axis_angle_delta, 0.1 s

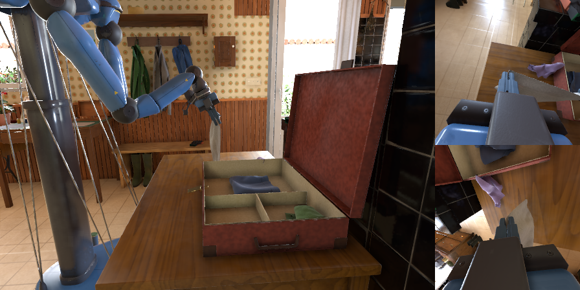R 563 37 227, 42 0 -91, -91 0 -42, 6. L 567 230 235, 77 0 -64, 0 -100 0, 2. Base. Camera 505 -1019 388, 5 97 -24, 100 -6 -2

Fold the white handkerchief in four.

right position: 0.0 0.0 0.0; gripper: 0.0
left position: 0.0 0.0 0.0; rotation: -0.23 0.20 0.95 0.1; gripper: 0.0
base: 0.0 0.0 0.0
